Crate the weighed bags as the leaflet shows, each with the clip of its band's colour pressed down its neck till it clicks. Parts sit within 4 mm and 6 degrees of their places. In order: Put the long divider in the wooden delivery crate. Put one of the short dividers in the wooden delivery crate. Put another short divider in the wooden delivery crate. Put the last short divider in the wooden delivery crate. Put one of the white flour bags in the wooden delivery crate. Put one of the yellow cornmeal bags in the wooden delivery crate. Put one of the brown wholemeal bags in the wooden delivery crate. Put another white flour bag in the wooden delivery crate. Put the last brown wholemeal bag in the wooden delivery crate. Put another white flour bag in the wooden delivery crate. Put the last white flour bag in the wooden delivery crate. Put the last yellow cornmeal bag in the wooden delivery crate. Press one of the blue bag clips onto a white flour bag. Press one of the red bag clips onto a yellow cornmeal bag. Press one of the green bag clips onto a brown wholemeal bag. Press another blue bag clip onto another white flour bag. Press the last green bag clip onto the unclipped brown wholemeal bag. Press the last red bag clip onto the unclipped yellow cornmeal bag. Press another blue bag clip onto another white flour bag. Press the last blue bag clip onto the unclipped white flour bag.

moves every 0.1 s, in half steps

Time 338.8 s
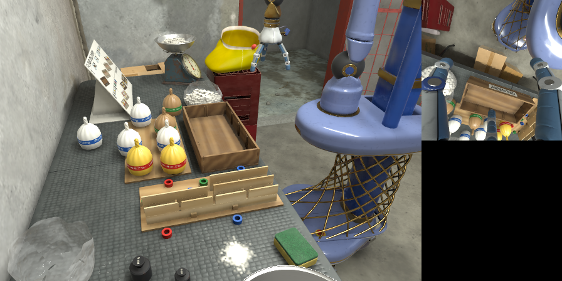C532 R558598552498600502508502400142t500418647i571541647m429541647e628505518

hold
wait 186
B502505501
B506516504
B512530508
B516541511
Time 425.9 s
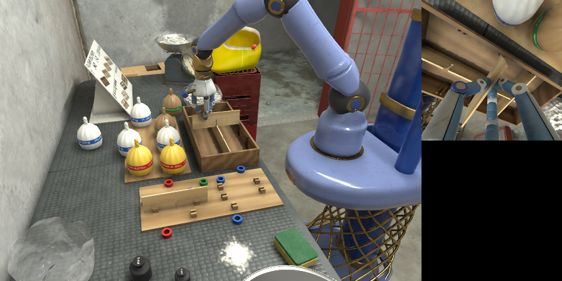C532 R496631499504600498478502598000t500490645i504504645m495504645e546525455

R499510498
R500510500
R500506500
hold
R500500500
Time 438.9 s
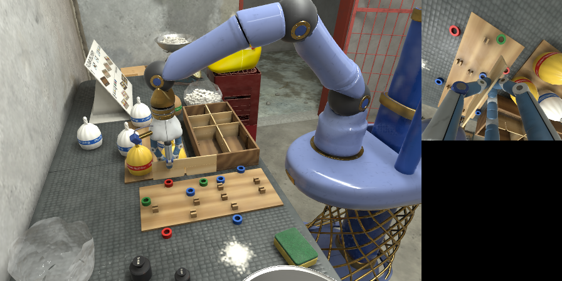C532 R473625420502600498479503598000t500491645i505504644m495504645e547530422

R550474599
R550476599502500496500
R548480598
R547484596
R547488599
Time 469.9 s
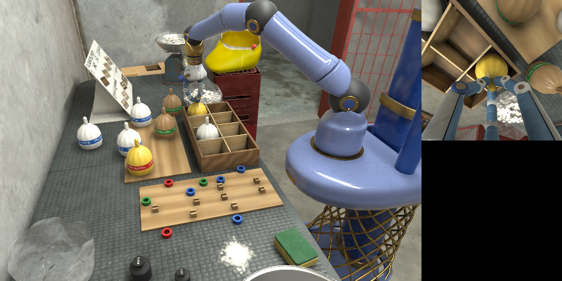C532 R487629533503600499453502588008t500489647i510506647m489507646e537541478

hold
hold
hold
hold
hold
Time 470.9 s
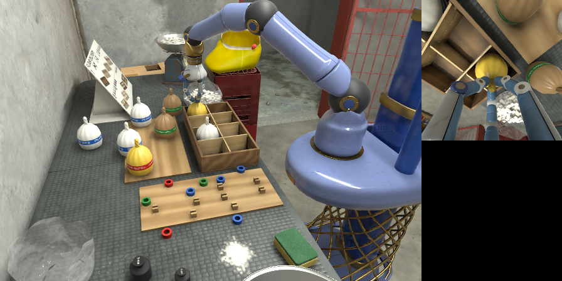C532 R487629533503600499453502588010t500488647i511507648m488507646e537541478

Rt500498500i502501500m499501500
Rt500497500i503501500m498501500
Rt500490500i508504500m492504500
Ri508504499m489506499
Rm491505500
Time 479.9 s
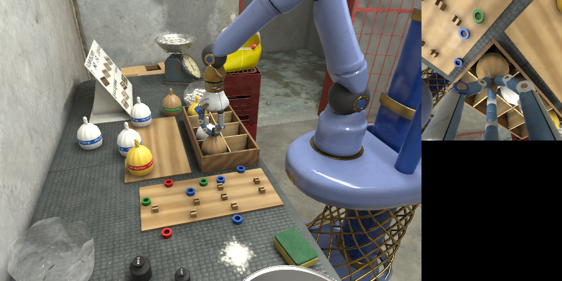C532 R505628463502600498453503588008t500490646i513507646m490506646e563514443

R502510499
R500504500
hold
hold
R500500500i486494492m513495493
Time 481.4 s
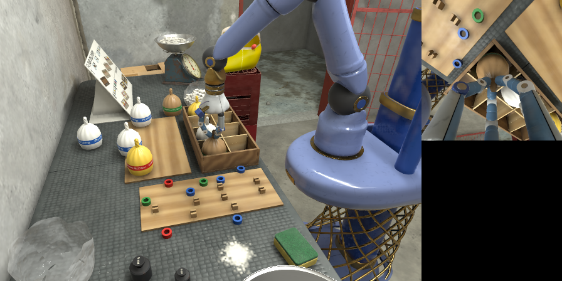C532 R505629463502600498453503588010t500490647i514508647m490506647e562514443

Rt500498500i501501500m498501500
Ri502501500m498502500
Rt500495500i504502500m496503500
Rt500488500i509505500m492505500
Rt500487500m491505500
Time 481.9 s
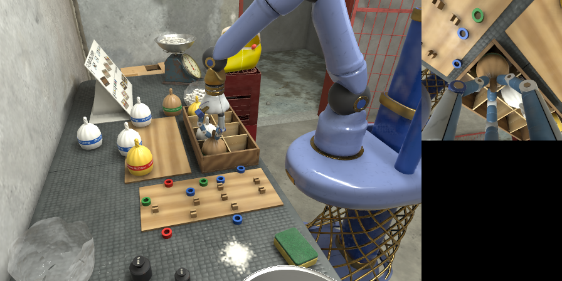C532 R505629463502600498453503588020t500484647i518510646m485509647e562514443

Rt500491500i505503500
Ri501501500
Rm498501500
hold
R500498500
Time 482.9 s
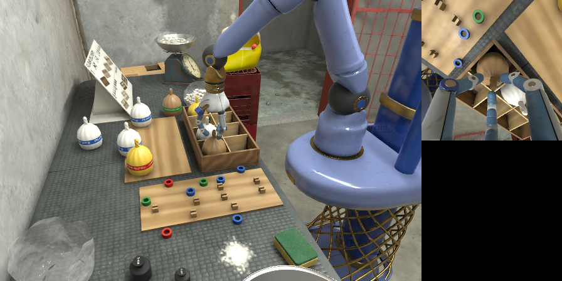C532 R505627463502600498453502588035t500475647i522513646m478513647e564514443

R487450503501502502500
R472452508501502504500
R444456511501502507500
R418460517501504507500
R402466517502506509500
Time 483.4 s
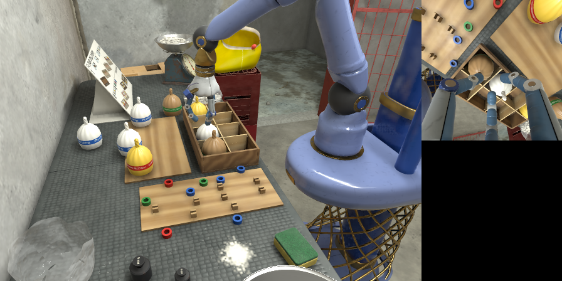C532 R494615465498600499455500589035t500475647i522513646m478513647e563514444

R396472517503506513500
R398480518502506514500
R394486524502506514500
R393492525502506514500
R392494523501506517500
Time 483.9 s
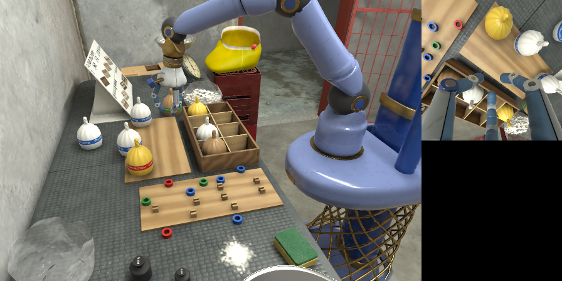C532 R466610471488599501461494592035t500475647i522513646m478513647e547524445

R390498525501506517500
R389504523501506517500
R392512521500506516500
R398520518500506516500
R418530517500506513500
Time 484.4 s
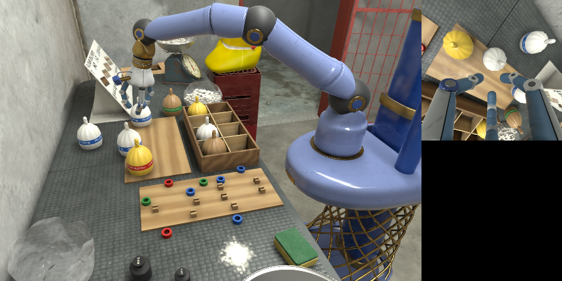C532 R437611476476597503467489594035t500475647i522513646m478513647e529543451

R441536513501504510500
R464538507
R483538504
R494526500
hold
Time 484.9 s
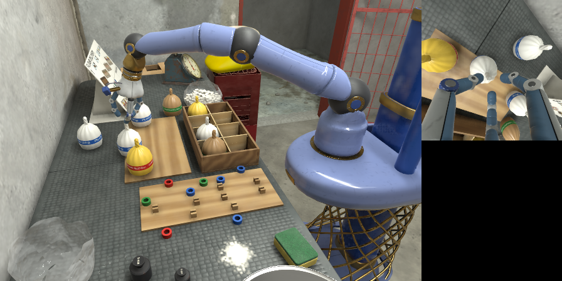C532 R428620478472596504469488594035t500475647i522513646m478513647e523554454

hold
hold
R500500500
hold
hold
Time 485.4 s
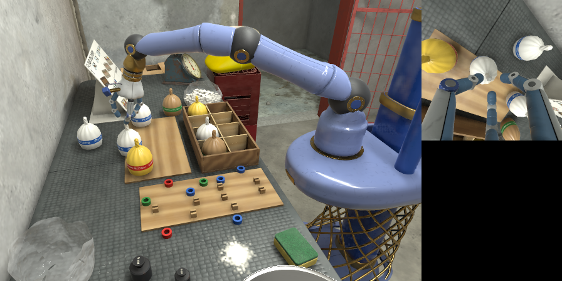C532 R428621478472596504469487594035t500475647i522513646m478513647e524554454

hold
hold
hold
R497524500t500503500i498499500m502499500
R497546500t500505500i496497500m504497500
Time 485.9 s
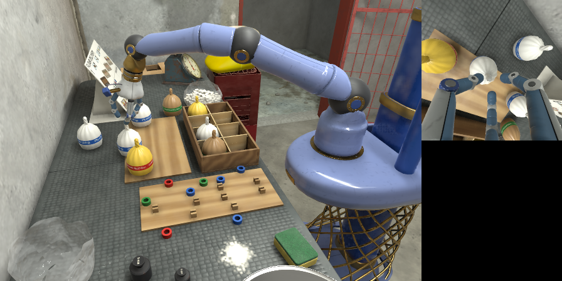C532 R428622478472596504469487594035t500475647i522513646m478513647e523555454

R497546500t500505500
R497530500t500505500i496497500m504497500
R497514500t500505500i496498500m504497500
Rt500505500i496498500m504498500
Rt500505500i496498500m505498500
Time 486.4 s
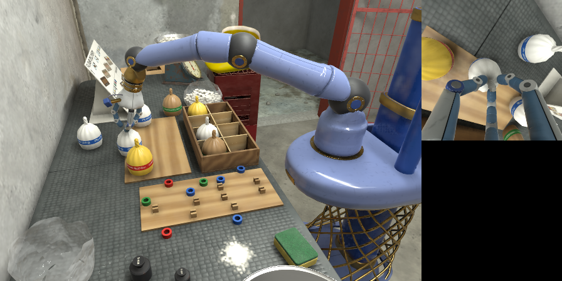C532 R427630478472596504469487594020t500483647i516509647m484509647e522557454

Rt500505500i496498500m505498500
Rt500505500i496498500m505497500
Rt500500499i496497500m505497500
Rt500499499i495497500m500499499
R500498500i495497500
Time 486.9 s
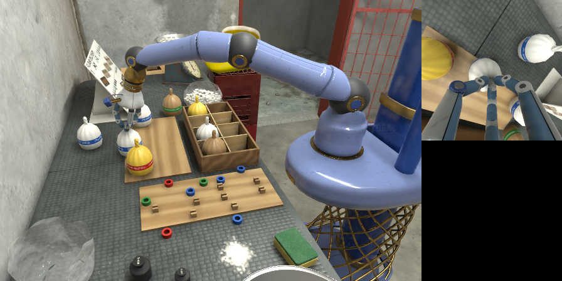C532 R427629478472596504469487594012t500485647i512506647m488507648e522557454

R501490502t500504499i497499499m505497498
R504480502t500508498i494497496m510494496
R507466505t500509497i493496495m512493495
R515452506t500509496i492495495m512493494
R537446516t500510495i491495494m512492493
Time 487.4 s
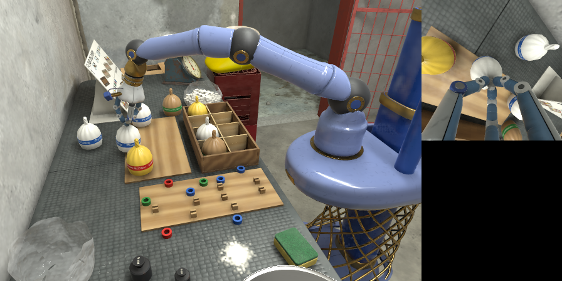C532 R429623479472596504469487594009t500487647i509505646m489507647e524553454

R560448528500500497500i491495494m513491492e541430489
R581452537t500511495i490494494
R590456542499500496500i490494494m513490492
R595460545498500494500
R595466548
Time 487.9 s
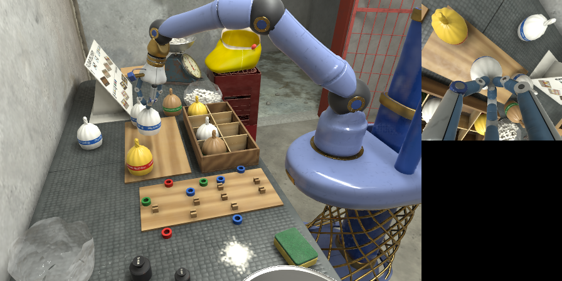C532 R449611488473596503469488594008t500487647i509505646m489507647e538533453

R598472548500500494500
R602474547499500493500
R600478547499502493500
R599484550499502493500
R598492548
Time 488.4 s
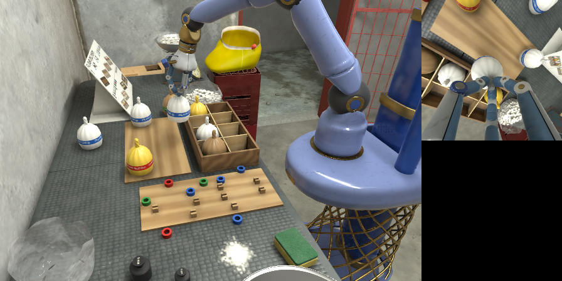C532 R475606500477597503469490594008t500487647i509505646m489507647e554520456

R591502543499500496500
R576512538500500494500
R556522529
R531528518499500496500i491494494m512489491
R515530508
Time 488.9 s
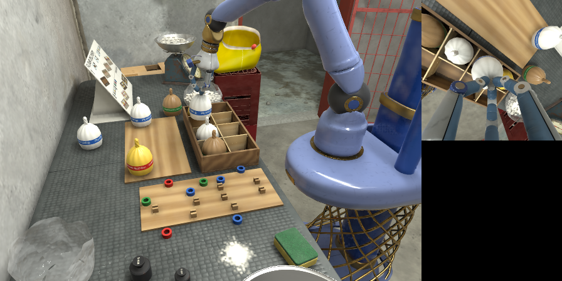C532 R493610509480598502468491594008t500487647i509505646m489507647e561515459

R503518503
R500504500
hold
hold
hold
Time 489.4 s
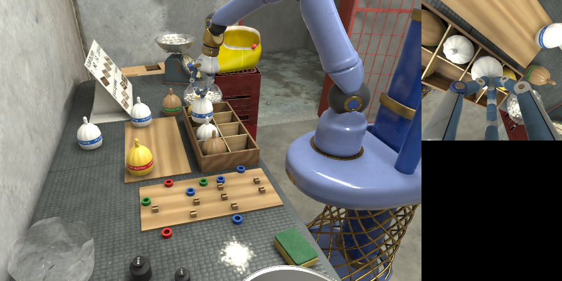C532 R493612509481598502468492594008t500487647i509505646m489507647e560516460

hold
hold
Rt499511494i492495495m512489492
hold
hold
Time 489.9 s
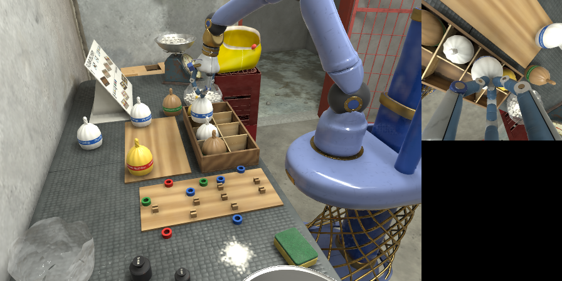C532 R493612509481598502468492594008t500487647i509505646m489506647e560516460

R498504501499500498500
R497510500499500496500
R497520500499500496500
R498530501
R500540503
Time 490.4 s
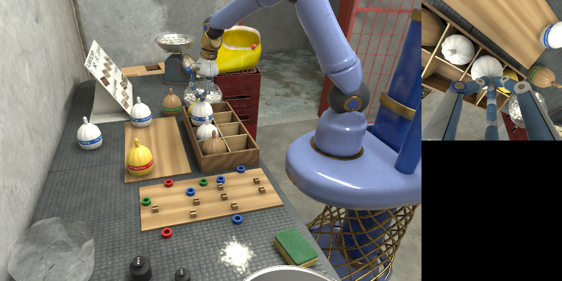C532 R493617509483599501468493595008t500487647i509505646m489506647e557518461

R500546500
R499542498
R500534500t499512494i493496496
R502524499
R502516499
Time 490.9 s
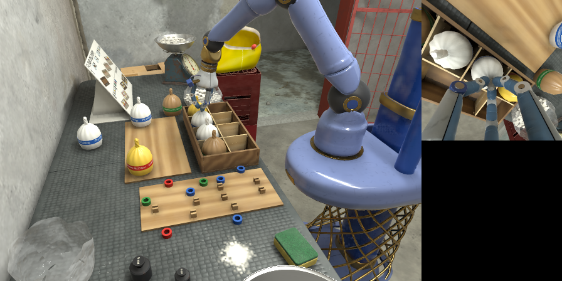C532 R493627509483599501468493595008t500487647i509505646m489506647e553521463

R502508499
R500502500
hold
hold
hold
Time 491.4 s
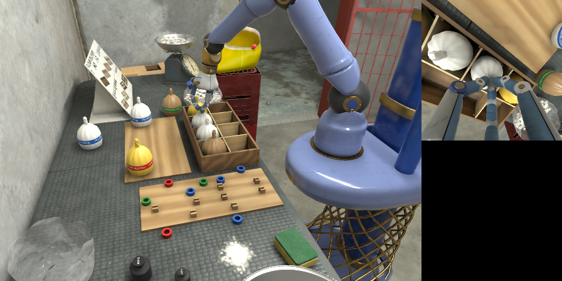C532 R493628509483599501468493595008t500487647i509505646m489506647e552521463

hold
hold
hold
hold
hold
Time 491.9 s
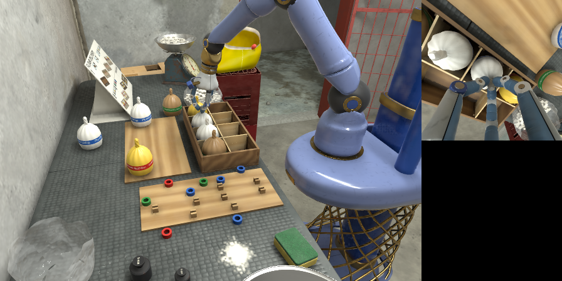C532 R493628509483599501468493595008t500487647i509505646m489506647e552521463

hold
R500502500t499511495i494496497m511490494
Rt500505498i497498499m505495498
Rt500499500i501500500m499500500
Ri501500500m499500500
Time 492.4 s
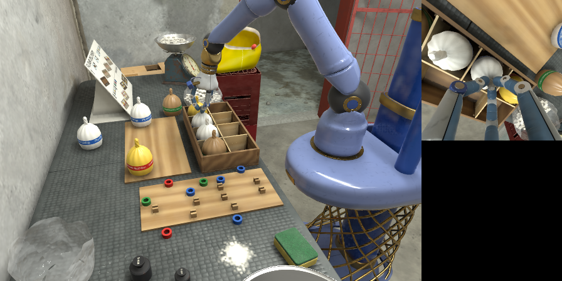C532 R493628509483598501468493595010t500486647i510505646m489507647e552521463

Rt500498500i501501500m498501500
Rt500498500i502501500m498501500
Rt500496499i503502499m496502499
Rt500491499i509505499m492504499
Rt500490499i510506500m490505499
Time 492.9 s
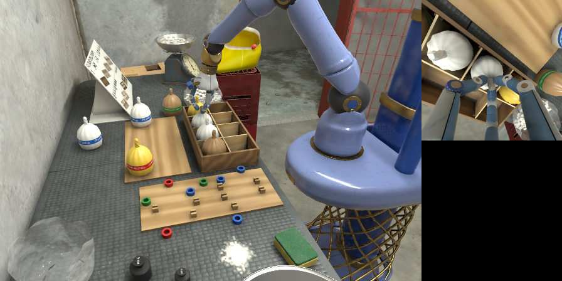C532 R493629509483599501468493595019t500481646i514507646m485509647e552522463

Rt500493500i509506501m492504500
hold
hold
hold
hold
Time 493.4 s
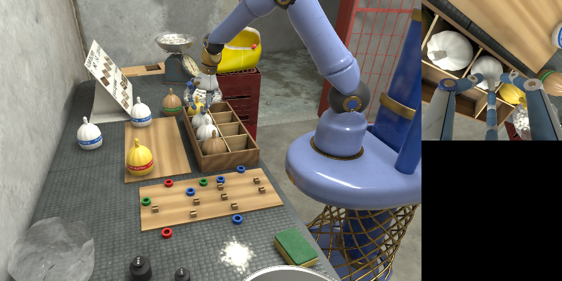C532 R493629509483599501468493595037t500474646i523513646m477513647e552521463

R500498500
R501494502
R501490502
R503480500
R506466500
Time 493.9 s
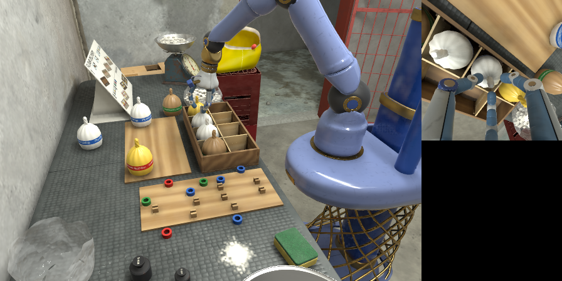C532 R493626510483598501468493594037t500474646i523513646m477513647e553521462

R499458508500502500500
R488460520501506502500
R473466539503512503500
R460472555504516505500
R449476569505520509500
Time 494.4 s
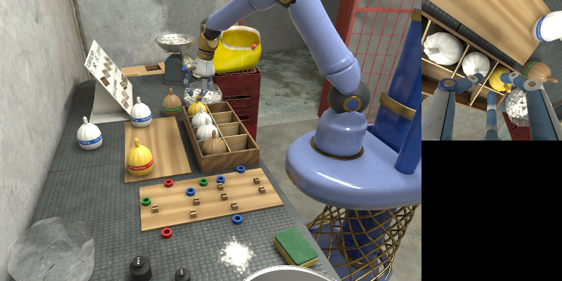C532 R488617517481598504476491597037t500474646i523513646m477513647e552521463

R442480577506524510500
R439484583506526510500
R437490584506524510500
R440496584507524512500
R442502586507524515500
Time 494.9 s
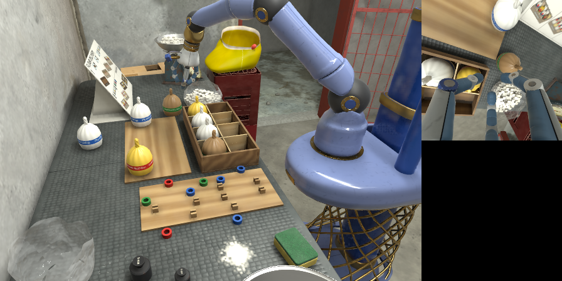C532 R471613539475596514498485599037t500474646i523513646m477513647e541534473

R446510579506524513500
R448516575506522513500
R458524559505516512500
R469532544503512510500
R481534527
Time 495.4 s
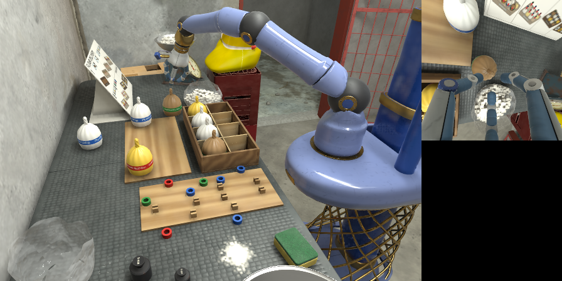C532 R459618556470593522517483597037t500474646i523513646m477513647e534551485

R489534512
R495522504
R498510501
hold
hold
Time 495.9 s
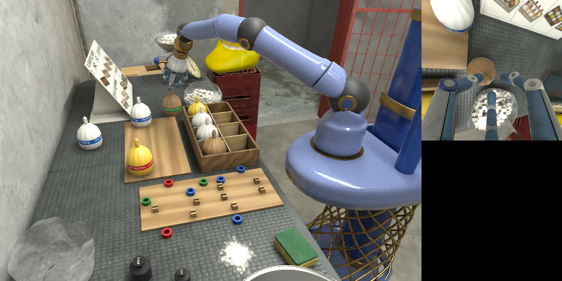C532 R457623558469592522518482597037t500474646i523513646m477513647e533554486

R500498500
hold
hold
hold
hold
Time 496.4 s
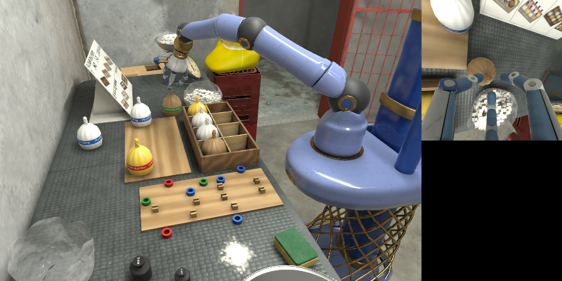C532 R457623558469592522518482597037t500474646i523513646m477513647e533554486

hold
R496522501i499500500m501500500
R493542504t500504500i496498500m504498500
R491544505
R493530501t500504500i496497500m504498500
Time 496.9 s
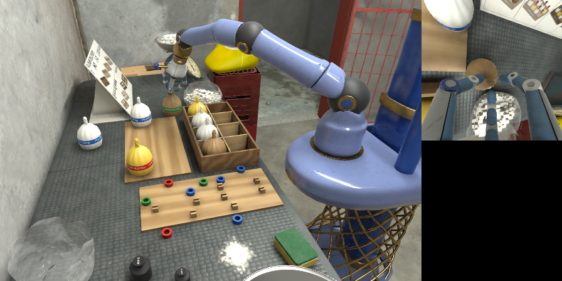C532 R456630559469592522518482597031t500477646i520512647m479512647e532557487

R497518500t500504500i496497500m504497500
Rt500504500i496497500m504498500
Rt500504500i496498500m504497500
Rt500504500i496498500m504498500
Rt500504500i496498500m504498500
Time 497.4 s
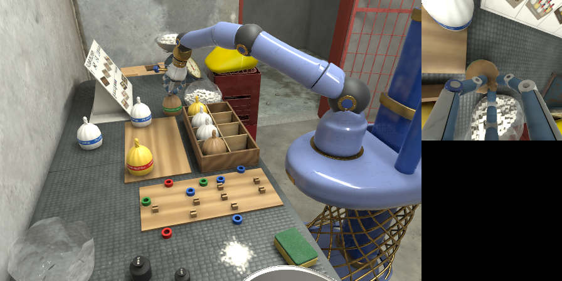C532 R456632559469592522518482597019t500482646i515509647m485509647e531559488

Rt500504500i496498500m505498500
Rt500504500i496497500m505497500
Rt500504500i496497500m505497500
Rt500499500i499500500m505496500
Rt500501499i498499499m502498498
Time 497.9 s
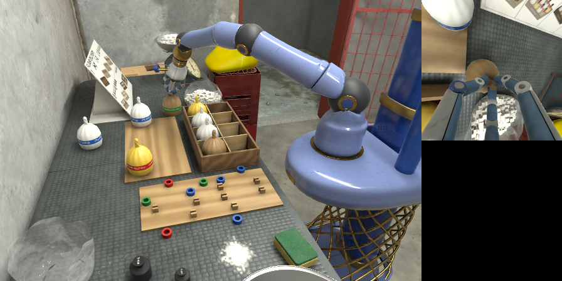C532 R456632559469592523518482597012t500485647i512506648m488508648e531559488

Rt500505497i493496496m507495495
Rt500510496i488493493m510493493
Rt500511495i486492492m513492492
hold
hold
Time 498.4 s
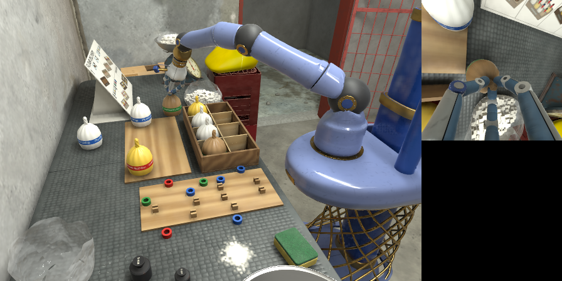C532 R456632558469592522518482597009t500487646i510506647m490507647e531559488

R500490500
R499478498
R499462498
R503450497
R513432494
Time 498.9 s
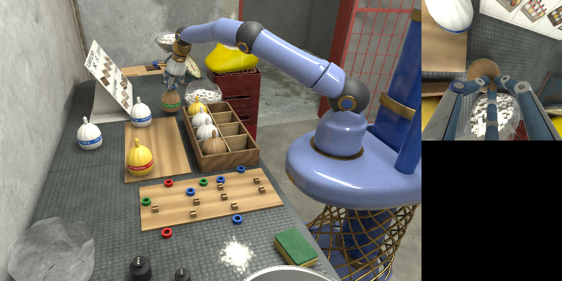C532 R456625558469592523517482597009t500487646i510506646m490507647e532556487

R525418489499502498500e514454480
R542414485497502497500e521442472
R557418481496500495500
R572428473496500495500
R584440466496500495500i489492493m512492493
